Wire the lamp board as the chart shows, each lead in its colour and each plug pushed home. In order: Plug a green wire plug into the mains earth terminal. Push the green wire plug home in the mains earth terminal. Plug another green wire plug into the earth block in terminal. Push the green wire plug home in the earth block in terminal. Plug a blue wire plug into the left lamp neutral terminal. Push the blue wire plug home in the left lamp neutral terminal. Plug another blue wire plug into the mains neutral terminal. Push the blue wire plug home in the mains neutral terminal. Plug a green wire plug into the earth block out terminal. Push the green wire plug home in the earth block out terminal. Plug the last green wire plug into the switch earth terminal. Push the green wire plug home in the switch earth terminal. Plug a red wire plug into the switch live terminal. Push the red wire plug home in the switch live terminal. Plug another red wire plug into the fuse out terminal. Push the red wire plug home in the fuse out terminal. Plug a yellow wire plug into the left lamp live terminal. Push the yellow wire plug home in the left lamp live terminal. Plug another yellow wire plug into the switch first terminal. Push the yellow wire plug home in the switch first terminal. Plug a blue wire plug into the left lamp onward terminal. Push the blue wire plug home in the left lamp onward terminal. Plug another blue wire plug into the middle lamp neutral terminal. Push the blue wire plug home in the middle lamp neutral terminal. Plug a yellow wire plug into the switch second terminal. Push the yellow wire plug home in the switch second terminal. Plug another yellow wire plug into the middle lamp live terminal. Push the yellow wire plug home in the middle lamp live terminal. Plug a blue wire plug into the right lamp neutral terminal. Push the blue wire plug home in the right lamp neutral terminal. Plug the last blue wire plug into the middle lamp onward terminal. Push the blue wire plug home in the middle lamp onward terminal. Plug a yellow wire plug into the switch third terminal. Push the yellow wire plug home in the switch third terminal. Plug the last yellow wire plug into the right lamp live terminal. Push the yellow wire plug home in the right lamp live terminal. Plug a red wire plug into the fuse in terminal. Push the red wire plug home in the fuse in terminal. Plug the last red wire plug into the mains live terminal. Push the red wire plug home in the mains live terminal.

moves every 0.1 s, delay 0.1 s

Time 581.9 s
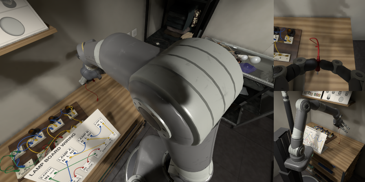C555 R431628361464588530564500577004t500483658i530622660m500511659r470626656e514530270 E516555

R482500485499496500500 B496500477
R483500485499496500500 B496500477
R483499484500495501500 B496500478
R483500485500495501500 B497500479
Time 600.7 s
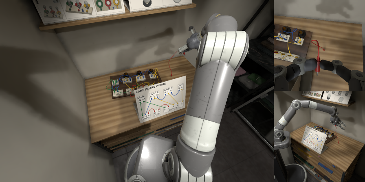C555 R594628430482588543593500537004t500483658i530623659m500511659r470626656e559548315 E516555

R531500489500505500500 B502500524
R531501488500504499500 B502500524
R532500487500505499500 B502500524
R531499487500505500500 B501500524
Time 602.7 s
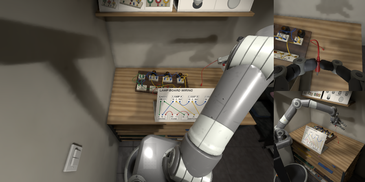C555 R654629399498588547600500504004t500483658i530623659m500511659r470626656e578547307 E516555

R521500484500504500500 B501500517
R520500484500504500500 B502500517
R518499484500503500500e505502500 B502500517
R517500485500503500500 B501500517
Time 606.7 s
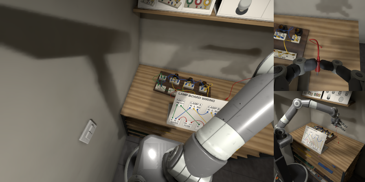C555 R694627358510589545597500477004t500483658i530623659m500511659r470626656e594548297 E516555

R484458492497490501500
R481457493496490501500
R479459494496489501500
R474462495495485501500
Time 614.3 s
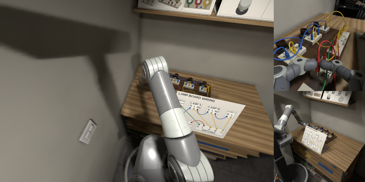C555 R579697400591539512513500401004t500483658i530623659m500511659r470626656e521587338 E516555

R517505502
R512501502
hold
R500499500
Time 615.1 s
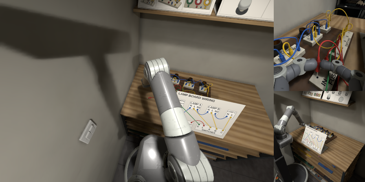C555 R585700401592538513513500401004t500483658i530623659m500511659r470626656e523591340 E516555

R501508500
R501506500e503506503
hold
R501502500
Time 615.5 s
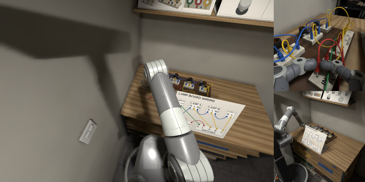C555 R585703401592537513514500401004t500483658i530623659m500511659r470626656e523593341 E516555

hold
hold
hold
hold
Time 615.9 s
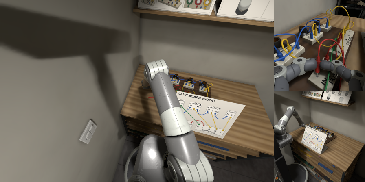C555 R585703401592537513514500401004t500483658i530623659m500511659r470626656e524593341 E516555

hold
hold
hold
hold
R498502499
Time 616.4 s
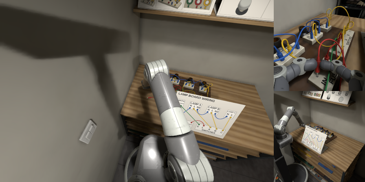C555 R585703401592537513514500401004t500483658i530623659m500511659r470626656e524593341 E516555

R496502499500500500500
R495502499499500505500
R495502499498500510500
R495502499498500512500
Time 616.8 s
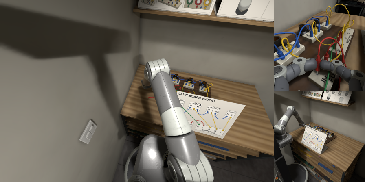C555 R584703401590542513514501401004t500483658i530623659m500511659r470626656e525592341 E516555

R495501499498500512500
R495501499498500513500
R496502499498500513500
R497502498498500513500
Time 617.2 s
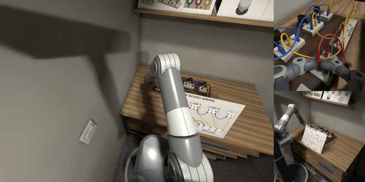C555 R582704401581558511513501401004t500483658i530623659m500511659r470626656e533583339 E516555

R497502499498500512500
R497502499498500507500
R498503499499500503500
R498504499
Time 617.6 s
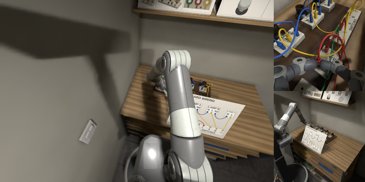C555 R580705401573568510514500401004t500483658i530623659m500511659r470626656e540577338 E516555

R499504499
hold
hold
Rt500499500m500506502r500499501
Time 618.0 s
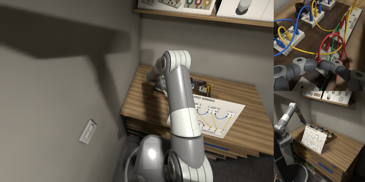C555 R580705401572568510513500401004t500483658i530623659m500511659r470626656e540577338 E516555

R500501499t500498500m500507502
Rm500508502
Rm500504501
R501498500500500499500m500501500
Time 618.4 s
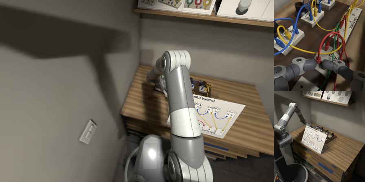C555 R580706400572568510513500401012t500482658i530623659m500517660r470625657e540577338 E516555

R502493501501500496500m500499500
R504488502501500492500
R505487502501500491500
R503490501501500492500t500501500
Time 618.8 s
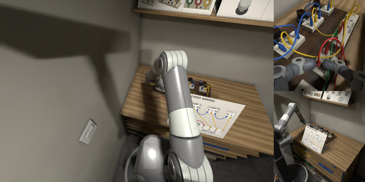C555 R581701401578561511514500401012t500481658i530623659m500517660r470625657e536578338 E516555

R502494500501500495500
hold
R501499500500500499500
hold
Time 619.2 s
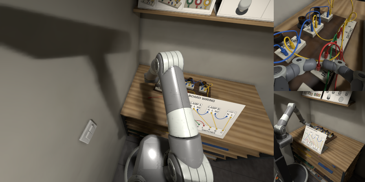C555 R582700401581558511514500401011t500482658i530623659m500516660r470625657e534578338 E516555

Rt500504500m500495500
R499500500
R498501500t500504500m500495500
R498502500t500504500m500495500
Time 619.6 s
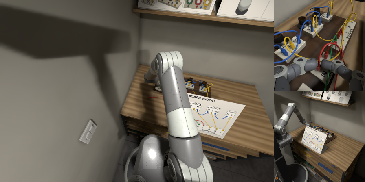C555 R582700401581557511514500401005t500485658i530623659m500513660r470625657e533579338 E516555

R499504500t500504500m500495500
R500505499t500504500m500495500
R501506499t500504497i500500499m500492495r500498502
R501507500t500509494i500497503m500484490r500494505
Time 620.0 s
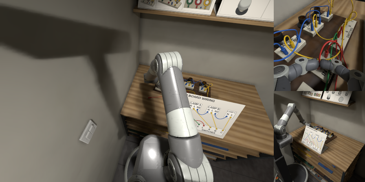C555 R581701401581557512514501401000t500487658i530623659m500510661r470625657e533580338 E516555

R501509500t500513492i500493505m500478485r500493506
R501510499t500513492i500492506r500492506
R501509498i500492506r500492506
R501509498i500492505r500492506
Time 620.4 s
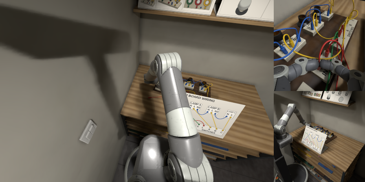C555 R582702402581557512514501401000t500487658i530614665m500510661r470617664e533581339 E516555

R501510499i500492505r500492505
Ri500492505r500492505
Ri500492505r500492505
Ri500493504r500492505
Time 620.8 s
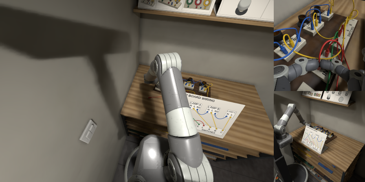C555 R582702402581557512514501401000t500487657i530605671m500510661r470607670e533581339 E516555

Rr500492504
Rt500512493i500498501m500479487r500495502
R501505498t500504502i500506496m500490498r500504497
R499500498t500480515i500515490m500517513r500516490
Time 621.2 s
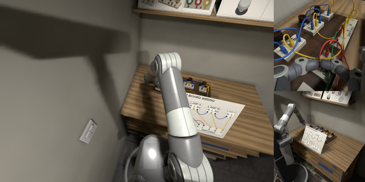C555 R581702402581557512514501401000t500487658i530600674m500510661r470599675e533581339 E516555

R492494498499500501500t500468517i500520486m500534515r500520487
R485488497499500503500t500459516i500518487m500539513r500516489e503487494
R478478498499502508500i500513490m500530507r500511491
R475470497498504514500t500484502m500515502r500508494
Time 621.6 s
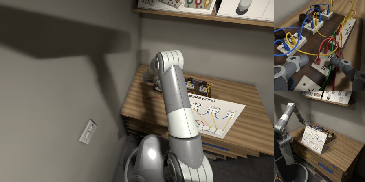C555 R576698400579561511514500401062t500456675i530620661m500542676r470618662e533577337 E516555

R471463492498505520500t500495499m500506501
R466461486498505526500
R459472481498504528500
R455490478498503529500
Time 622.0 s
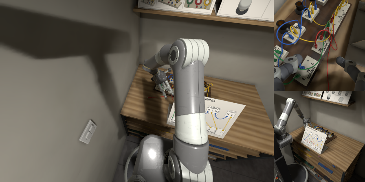C555 R559682395552585504506501400082t500446676i530625657m500551678r470625657e546556324 E516555

R454512479497501531500
R458527481497500532500
R463536483498500530500
R467538485499500526500
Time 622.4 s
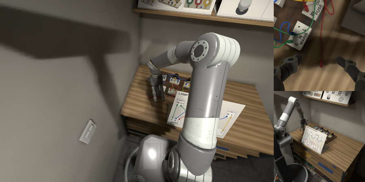C555 R541690386516599501505500400082t500447676i530625657m500551678r470625657e558553321 E516555

R477537490499500516500
R488534494500500507500
R495521498
hold
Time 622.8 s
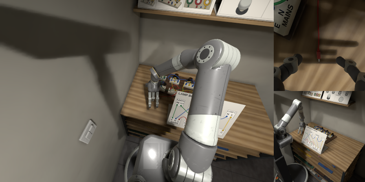C555 R532705382497600500505500400082t500447676i530625657m500551678r470625657e567561326 E516555

hold
hold
R499510501500499500500t500504500m500496500
R499520502500498500500t500511491m500488489
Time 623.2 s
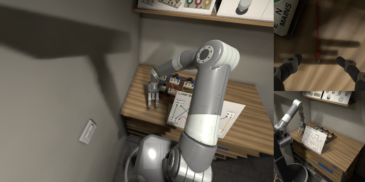C555 R533706383497600500505501400081t500447676i530625657m500551678r470625657e568562326 E516555

R499524502t500512488m500488489
R499522502500499500500t500512485m500487484
R500519500500499500500t500512488m500489490
R500515500m500489494
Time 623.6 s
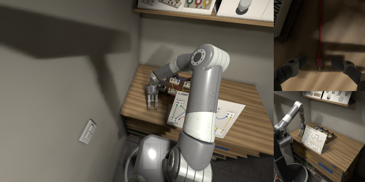C555 R532717383497600499508500400048t500462662i530625657m500534662r470625657e567570332 E516555

R500508500m500490498
R500503499t500503499m500489500
Rt500503501m500495500
Rt500505502m500495500
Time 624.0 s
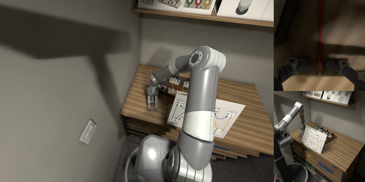C555 R532719383497600500508500400031t500469656i530625657m500523660r470625657e567572333 E516555

Rt500506501m500498500
hold
Rt500504500
Rt500504500m500497500
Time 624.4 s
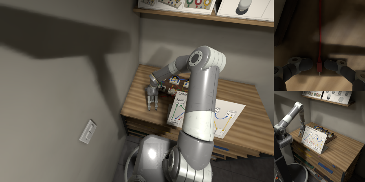C555 R532719383497600500508500400023t500474658i530625657m500520660r470625657e567572333 E516555

Rt500504500m500495500
Rt500504500m500495500
Rt500504500m500495500
Rt500504500m500495500
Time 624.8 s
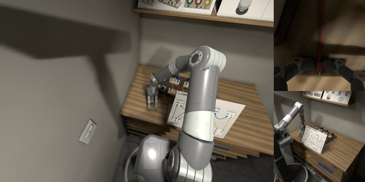C555 R532719383497600500508500400015t500478658i530625657m500516660r470625657e567572333 E516555

Rt500504500m500495500
Rt500505499m500495500
Rt500501500m500498500
Rt500503497i500498502m500494496r500499501
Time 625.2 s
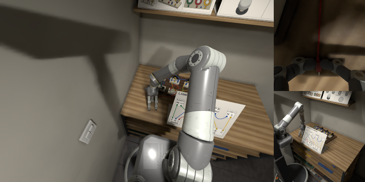C555 R532719383497600500508500400007t500481659i530625657m500512661r470625657e567572333 E516555

Rt500507495i500493506m500486491r500495504
Rt500512492m500480486r500491507
Ri500492506m500482488r500492507
Rt500513494i500492506m500481489r500492506
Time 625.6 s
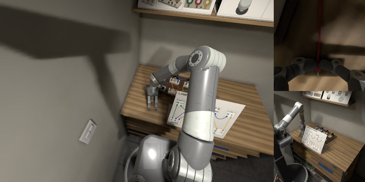C555 R532719383497600500508500400004t500482657i530620661m500509659r470618662e567572333 E516555

Rt500512494i500492506r500492506
Ri500492506r500492506
Ri500505496m500481488r500504497
Ri500511491r500511491
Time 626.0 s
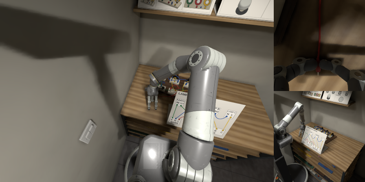C555 R532719383497600499508499400003t500483657i530616664m500510660r470614666e567572333 E516555

hold
Ri500509491r500510491
Ri500503497r500505496
Ri500502498r500501499
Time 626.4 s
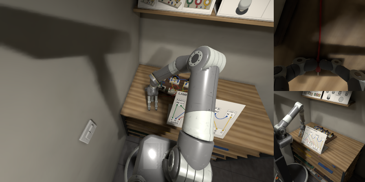C555 R532719383497600500508500400003t500483657i530626656m500510660r470626656e567572333 E516555

Ri500503497
hold
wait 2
R501489500t500509495m500487492
R502478501
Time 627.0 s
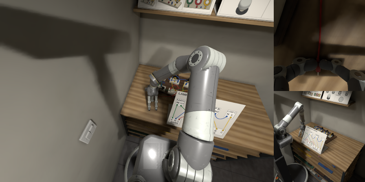C555 R532719383497600500508500400003t500483657i530627655m500510660r470626656e567572333 E516555

R506472503500501497500
R510471505500503492500m500486492
R514467509500505486500
R518462511500507481500t500507496
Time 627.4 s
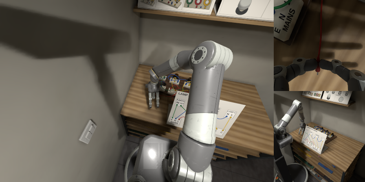C555 R536706385505600500505500400003t500483657i530627655m500510660r470626656e565564328 E516555

R519459512500509477500
R520459514499510474500
R522463517498510473500
R527470519497510473500
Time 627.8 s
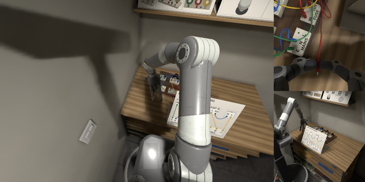C555 R545688391537593497491500400003t500483657i530627655m500510660r470626656e549557325 E516555

R535483521496510473500
R540497523495509474500
R540512522495508476500
R537523518495507479500
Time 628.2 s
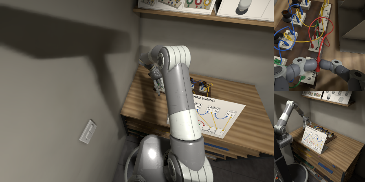C555 R564684401570570482476500403003t500483657i530627655m500510660r470626656e533576336 E516555

R529530513497505485500
R519534509498502491500
R510531505
R503526502
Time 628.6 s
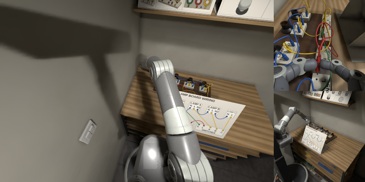C555 R573697405578558475470499404003t500483657i530627655m500510660r470626656e530597344 E516555

R500514501
R500505500501500500500
R500500500
hold
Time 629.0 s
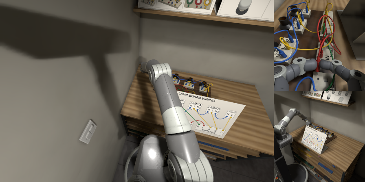C555 R573700405578558476470500405003t500483657i530627655m500510660r470626656e530600344 E516555

hold
R497503500
R493507500499499499500
R495508500
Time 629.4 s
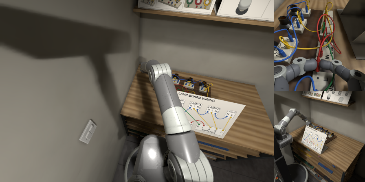C555 R572701405578558476471500404003t500483657i530627655m500510660r470626656e529601344 E516555

R500506499500500499500
R502503499
hold
hold
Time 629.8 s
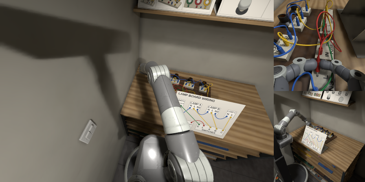C555 R571703405579557476471500404003t500483657i530627655m500509660r470626656e528603345 E516555

R499502500
R497502501
R496501502500500502500
R495501502501500504500
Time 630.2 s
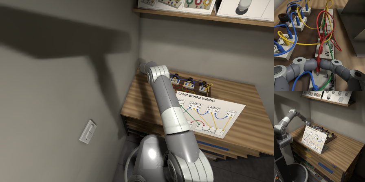C555 R570704406579557476471500404003t500483657i530627655m500510660r470626656e528604345 E516555

R494501501502500505500
R492501501502500505500
R491502502501500505500
R491502503501500505500
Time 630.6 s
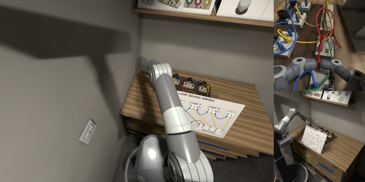C555 R569704406575563477471501404004t500483658i530627655m500510660r470626656e530600345 E516555

R493502502501500505500
R494502501501500505500
R496503501
R497503500
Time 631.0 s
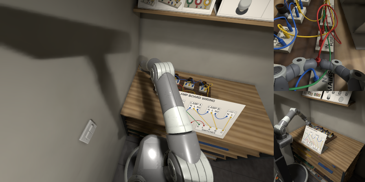C555 R566704407570568478470500404004t500482658i530627655m500510660r470626656e532598344 E516555

R496504500
R497504500
R498503500
hold
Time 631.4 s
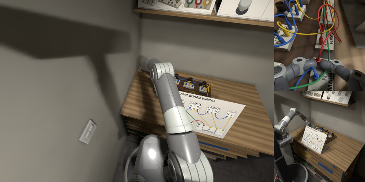C555 R566705407570568478470500404004t500482658i530627655m500510660r470626656e532599344 E516555

hold
Rt500499500i500498502m500507499r500499501
Rm500508499
Rm500509499
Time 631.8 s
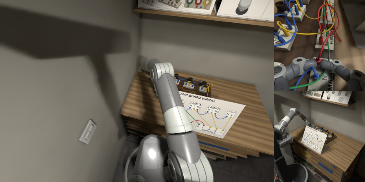C555 R565705407570568478470500404007t500482657i530626656m500513659r470625657e531599344 E516555

Ri500499501m500506501
R500498500m500504501
R502493500499500496500
R504488499498500492500m500501501
